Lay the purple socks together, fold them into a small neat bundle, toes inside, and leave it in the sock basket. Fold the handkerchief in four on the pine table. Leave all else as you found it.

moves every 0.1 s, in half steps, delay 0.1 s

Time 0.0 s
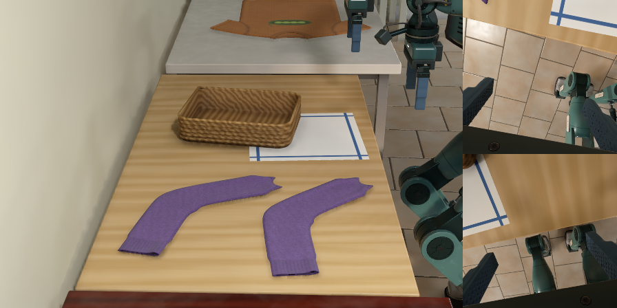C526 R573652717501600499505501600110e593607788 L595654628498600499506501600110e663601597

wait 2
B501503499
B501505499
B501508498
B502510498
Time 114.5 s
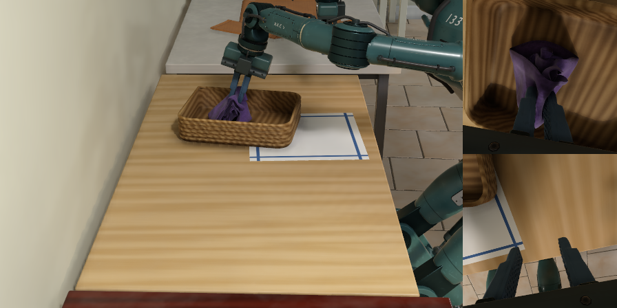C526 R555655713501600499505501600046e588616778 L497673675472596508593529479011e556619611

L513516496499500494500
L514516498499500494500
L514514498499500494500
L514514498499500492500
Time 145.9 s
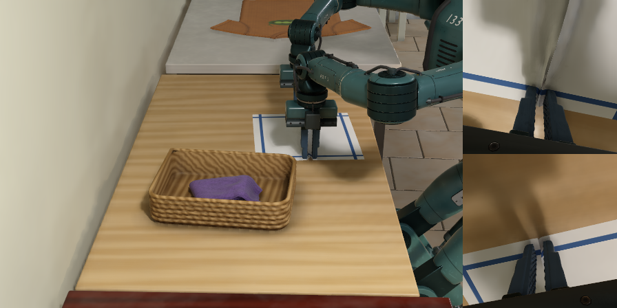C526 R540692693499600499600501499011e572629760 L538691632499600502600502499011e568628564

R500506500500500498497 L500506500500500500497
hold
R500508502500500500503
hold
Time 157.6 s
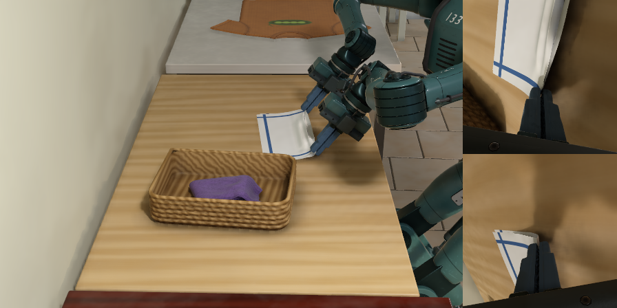C526 R542689694438579499579562499002e576629767 L542688632439579502579561499002e571629560

R502500502
hold
hold
hold
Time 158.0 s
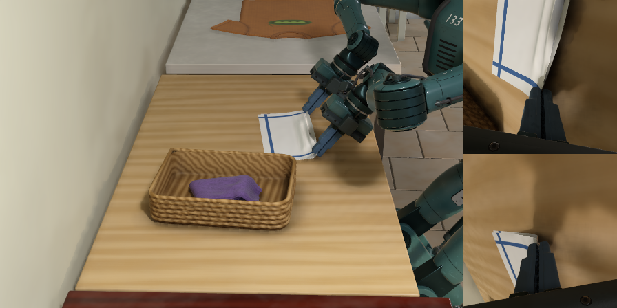C526 R543690694438578499578562500002e576629767 L543688632438578502578562499002e571630560

L500500500
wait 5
R500500500500500500514 L500500500500500500514
R498498500500500500507 L498498500500500500507
R496496499500500500511 L496496501500500500509
R494496499 L494496501
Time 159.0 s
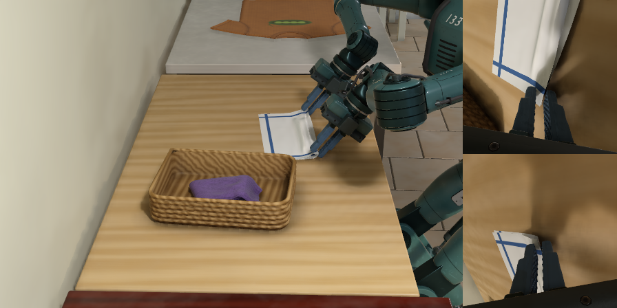C526 R542690694438578499578562500007e577629767 L542688632438579502579562499008e571630560

R496496499 L494496501
hold
R502500500500500498500 L500500500500500498500
R506500499499500494500 L506502499501500494500
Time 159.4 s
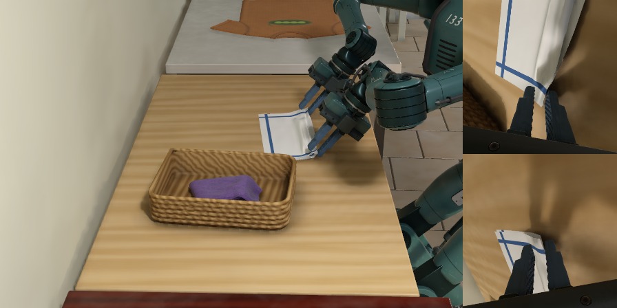C526 R542689694438579499579562499015e576628767 L541687633438579502579562499015e571629560

R508500499500500490500 L508500499500500490500
R512502500500500488500 L512502498500500486500
R514502500499500484500 L514502498499500484500
R516502499501500482500 L514502498499500482500
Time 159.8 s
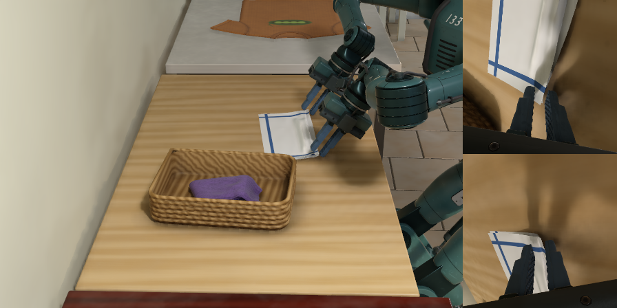C526 R544689694445583499583555499015e577628767 L543688632445584502584555499015e571628559

R516500499501500482500 L514502500499500482500
R516500499499498480500 L514500500501500480500
R516500501498500478500 L516498499501500480500
R516498501500500478500 L516498499501500480500
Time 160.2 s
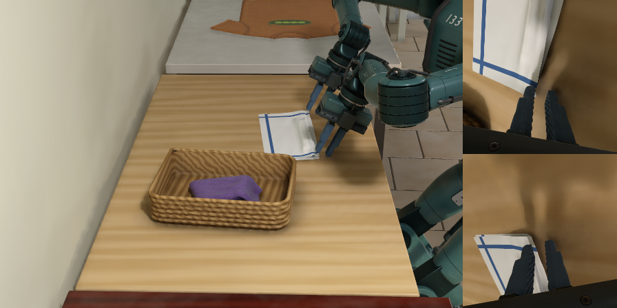C526 R548689694458591498591542500015e577627767 L546688632458591502591542499015e572627558

R516496499500500478500 L516496499500500478500
R512494500500500478500 L512494500500500478500
R510492500501500480500 L510492500498500478500
R508488501501500482500 L508490501499500480500
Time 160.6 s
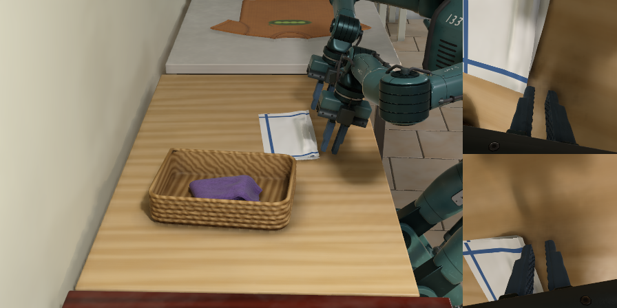C526 R551688694473596499596527500015e577626767 L549687632473596502596527499015e572626558

R504484501499500482500 L504486499499500482500
R502480502499500484500 L502480500499500484500
R502476500499500484500 L500474500500500486500
R500472498499500484500 L500470500502500486500e499482506
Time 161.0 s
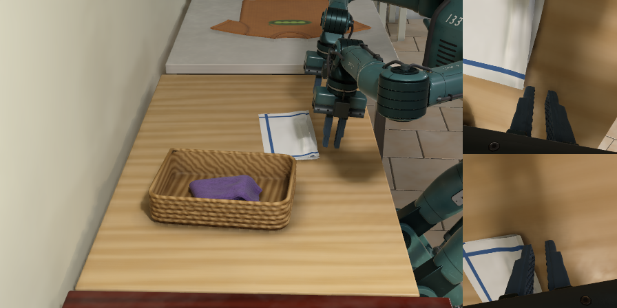C526 R552684694486599498599514500015e577624767 L550683632487599502599513498015e572625559

R500470500502500486500 L500470500502500486500
R498472498500500490500 L498472500500500488500
R496478499501500492500e497486492 L496478501498500490500
R498486500501500494500e499484496 L496484501499500494500
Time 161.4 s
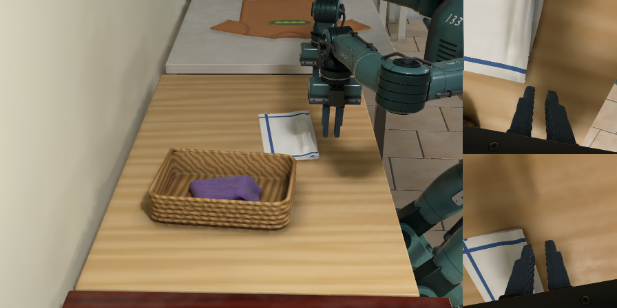C526 R552678694496600498600504500015e576622765 L550677632496600502600504498015e571621560

R498492500499500496500e500494498 L498492500
R498496500 L500496498500500498500
hold
hold
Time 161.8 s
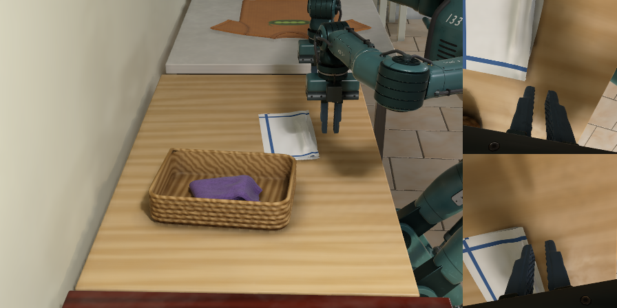C526 R551676694498600498600502500015e576620764 L549675632499600502600501498015e571620560

hold
R500500500500498500500 L498500500500502500500
R500500500502496500504 L496500501500504500504
R500498500502494500500 L494500501502506500500
R500498498500492500503 L492498501502508500500
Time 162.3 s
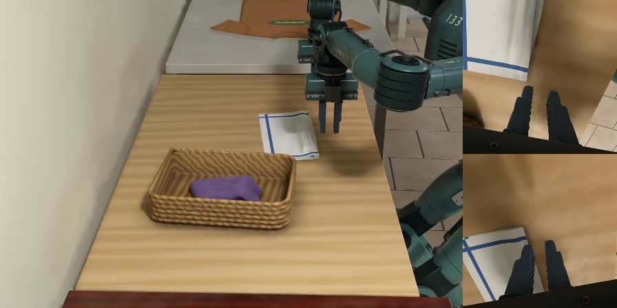C526 R551676694499600499600501502019e575620764 L549675632499600502600501496019e571621561

R500498498500488502500 L486496502502510500500
R500498498502484502503 L482494503502514500500
R499496496504480501500 L476494504502520500500
R499496494504476501503 L472494505502524500505
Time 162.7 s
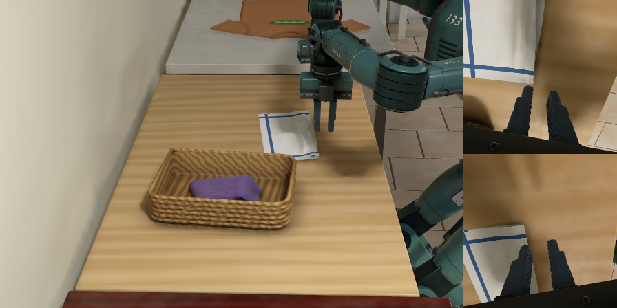C526 R551676693498600500599502512021e575620764 L546674633500600504599501487019e571621561

R499498494504472501500 L470494505504526499500
R501498492504470501503 L468496505504528499506
R500496490504470501500 L469498507504530499500
R498498488504468501503 L469498507504530497503
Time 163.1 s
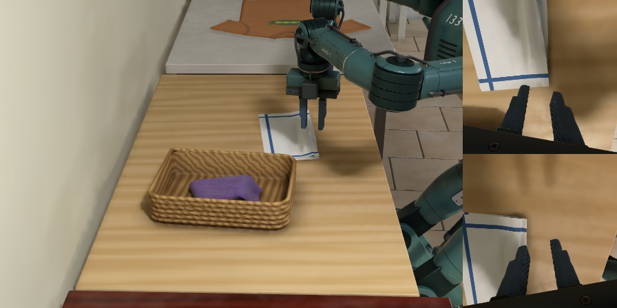C526 R551675692496600503594502533027e574619761 L539673634502600506594500467027e569622563

R498498488504468501500 L471498507504530499500
R498500486504468499504 L473498509504530499503e492496514
R498500486504468501500 L473498511504530499500
R498500486504470501500 L473498511504532499503
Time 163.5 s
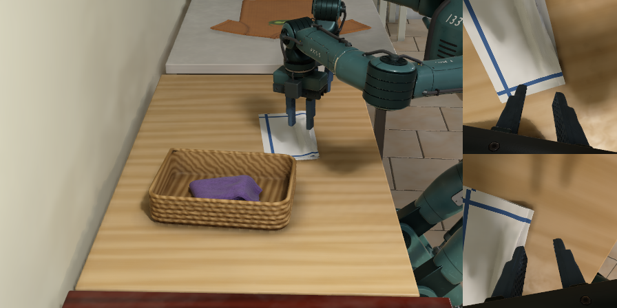C526 R550675689495600505584501555034e572619758 L533673636505600508584500446033e567622566

R499500484504470501500 L475500510504530497500
R497500482502468502500 L478500512504530497500
R495502483503468504500 L478502514504530497500
R490502479503470504505 L479504520504530497500
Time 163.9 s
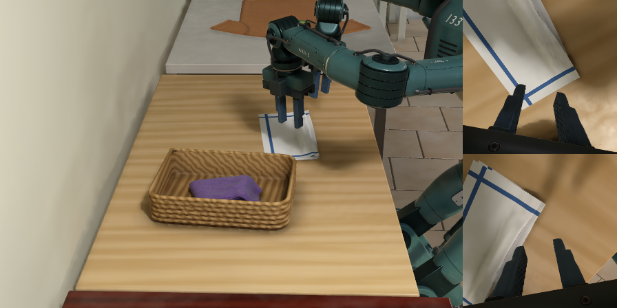C526 R549675686492600506568501573034e570619755 L527673639509599510569501428036e564623571

R488504476503470504500 L478506526503530495500
R485506472501468504500 L479506530501530496500
R483508471501468504497e492494479 L479508532502530498500
R483508471501470506500e492494477 L482510536504532497500
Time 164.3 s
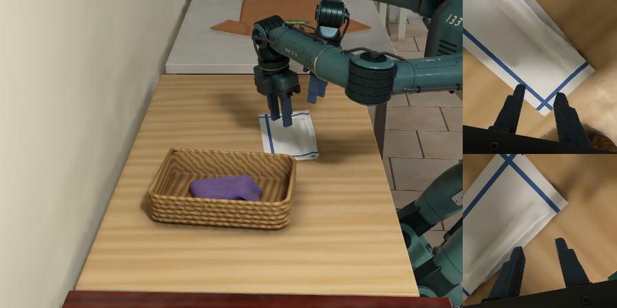C526 R546676680488599505549501587039e568619750 L522674645514599509551500414036e561625579

R483508471503470506500e489504473 L484510535503532495500
R483510471503470504500e490508475 L486512537501530496500
R487512470501470504500e492504479 L488514535502530498500
R489512471501470504500e493506481 L491514532502530498500
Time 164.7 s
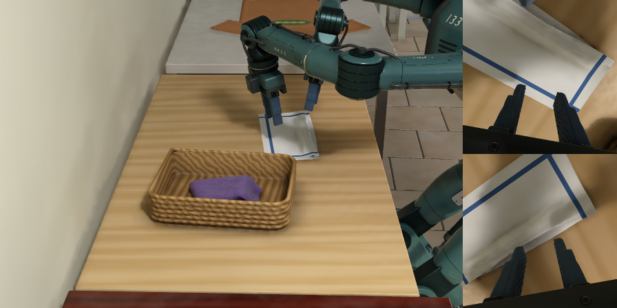C526 R543678674484599504527501596036e566619744 L519677653520598506529501404036e557626590

R492510475501472504500 L495514527502526498500
R494512479501476504500 L498516523502522498500
R499516480500484502500 L499518520502518500500
R501518482500490500500 L499518518500512500500
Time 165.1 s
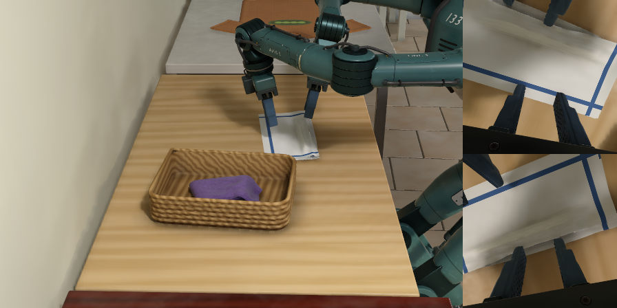C526 R541680668481598501508501600036e565620741 L518680658523597504510501401036e556628598

R499518484500492500500 L499520516500508500500
R500520488500492500500 L500518514500508500500
R500520490500494500500 L499516508500508500500
R501516492500496500500 L499514506500506500500
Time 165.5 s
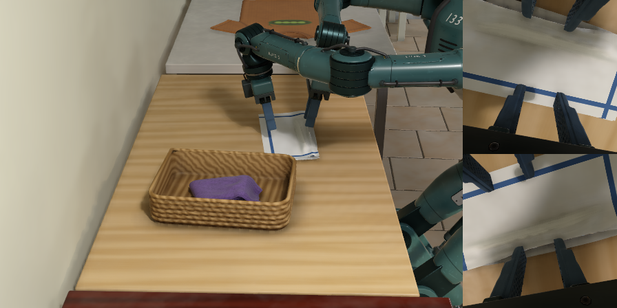C526 R541685665481598500502500600036e564623738 L518684662523597502503501400036e555630603

R501510494500496500500 L501512506500504500500
R501508496 L501510506
R500506498500498500500 L500506502500502502500
R500504498 L500504500
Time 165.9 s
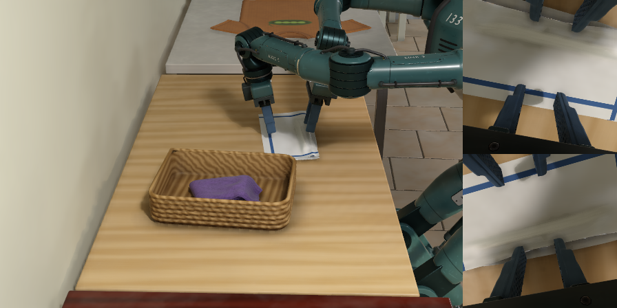C526 R541687664481598499499501600036e563624737 L518686663523597501500501400036e555631605

hold
hold
hold
R500504500 L500502502
R502508500 L498508502
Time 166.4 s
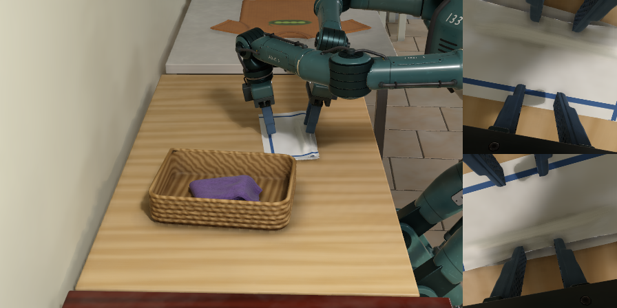C526 R541687664481598499499500600036e563624736 L518687663522597501500502400036e555632604

R502514500 L498514500500500498500
R502518500498500502500 L498516500
R500518502 L496516501
R500514502 L498514502
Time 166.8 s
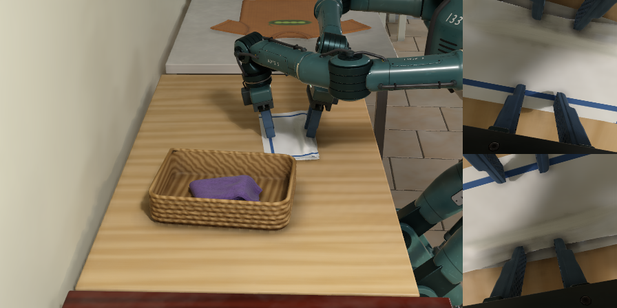C526 R541691664480598499499501600036e563626737 L518690663523597501500501400036e555633605

R500512500 L500512502
L500512500
L500510500
R500508500
L500508500
hold
R500506500
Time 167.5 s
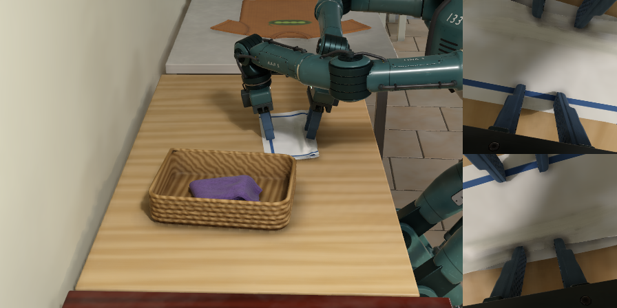C526 R541691664480598499499501600036e563627737 L517691663523597501499501400036e555634606

L500506500
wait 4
R500506500500500498495 L500506500500500500494
hold
L500508500
R500506500500500500500
R500506500500500500496 L500506500500500498497
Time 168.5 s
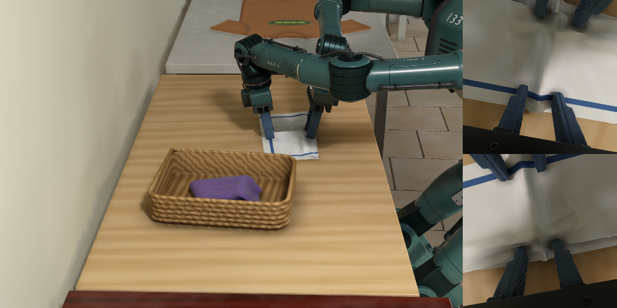C526 R541691664480598499499501600031e563627737 L517691664523597501499501400031e555634606

hold
L500508500
hold
R500508500500500500496 L500508500500500500495
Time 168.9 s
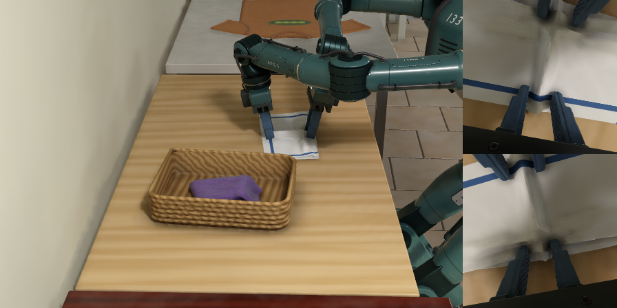C526 R541691664480598499499501600027e563627737 L517691664523597501499501400028e555634606

hold
R500506502
hold
R500508500500500498496 L500506500500498500496
hold
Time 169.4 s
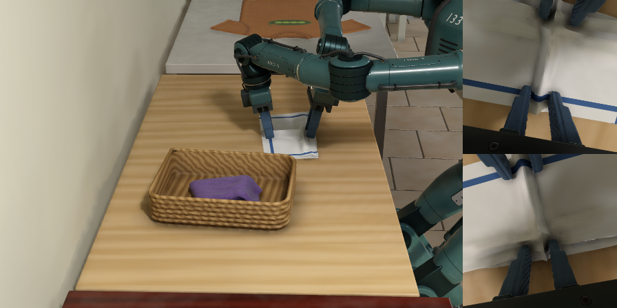C526 R541691664479598498499501600023e563627737 L517691664523597501499501400023e555634606

R500506500 L500506498500500498500
hold
R500506500500500500495 L500508500500500500496
hold
